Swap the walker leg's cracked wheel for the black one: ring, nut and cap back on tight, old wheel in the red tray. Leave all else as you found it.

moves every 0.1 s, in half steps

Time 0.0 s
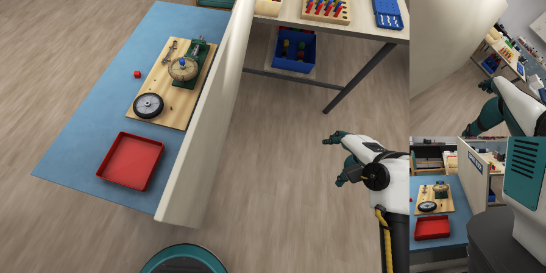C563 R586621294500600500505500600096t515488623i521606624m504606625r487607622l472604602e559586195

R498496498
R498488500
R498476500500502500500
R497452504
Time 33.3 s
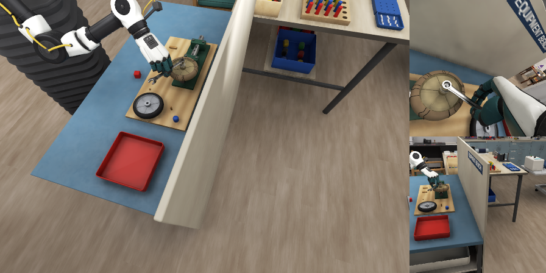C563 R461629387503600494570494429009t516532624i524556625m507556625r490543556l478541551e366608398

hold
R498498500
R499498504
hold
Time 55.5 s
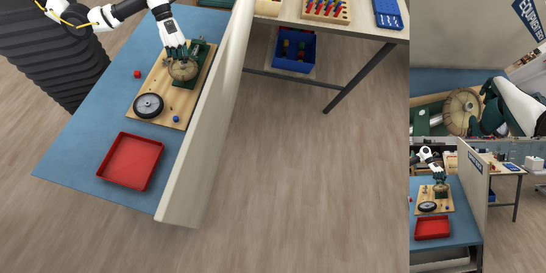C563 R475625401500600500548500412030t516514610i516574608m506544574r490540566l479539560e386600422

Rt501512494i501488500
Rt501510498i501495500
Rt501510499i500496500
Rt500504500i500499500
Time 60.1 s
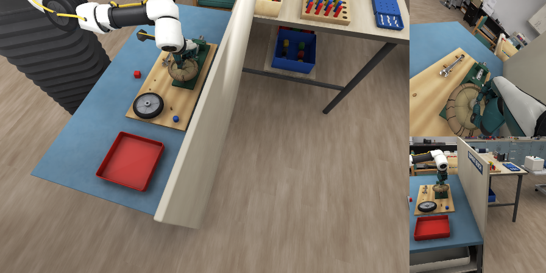C563 R477634402500600500526500597002t518534606i518557608m506545563r490542556l478542551e398578400

R496496499500506500500t500510495i502489494r500501500
R496496499500512500500t500504498i501495498
R496496497500532500500t500499500i500501500r500499500
R496498497500552500500t500497500i500503500r500499500
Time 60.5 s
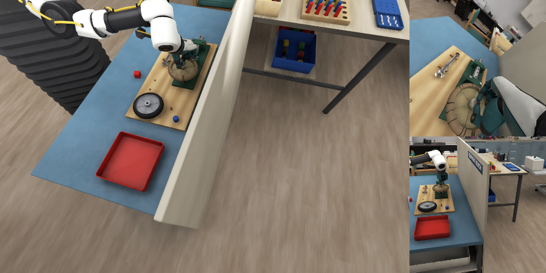C563 R477634402500600500541500591003t518533606i518559608m506545563r490542556l478542551e394583397

R496498499500560500500t500495502i499504500
R496496499500566500500t500497500i500502500
R496496501500574500500t500500499i500501500
R493496503500584500500t500501499i500502500m500500501r500500501l500500501
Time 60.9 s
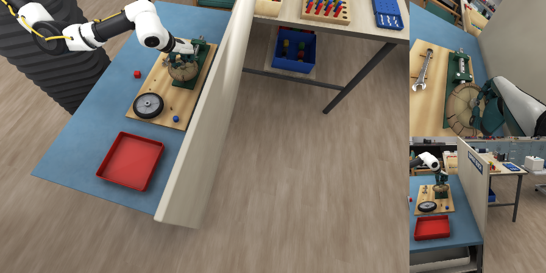C563 R477634401500600499581501559008t518530606i518562608m506545563r490542556l478542551e381593391

R493496503500590500500
R496496501500594498500m500499504r500499502l501498502
R498498502500596498500m500499507r500498503l500499502
R496498501500602500500m500499507r500499506l501497503
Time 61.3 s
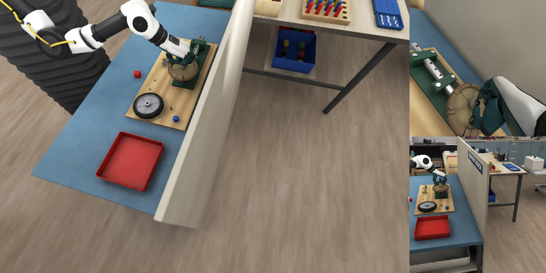C563 R476634401500600501600500494007t518531606i518563608m506543569r490540559l478540554e373603397

R496498501500610502500m500500506l501499505
R495498503498618502500m500500504
R497498504498620502500r500500502
R497496506498618502500r500500502l500500502
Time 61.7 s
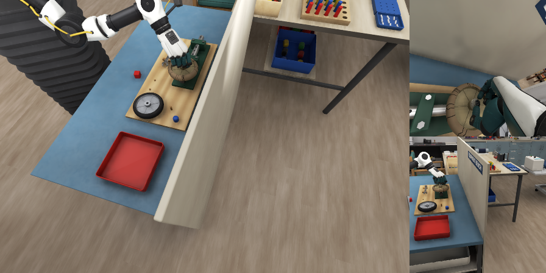C563 R476634401501600501561501421007t518531606i518563608m506543573r490540564l479539558e380604416

R495496505498618502500r500500502
R495496505498602502500m500500501
R495494505498582502500
R495494503500570502500
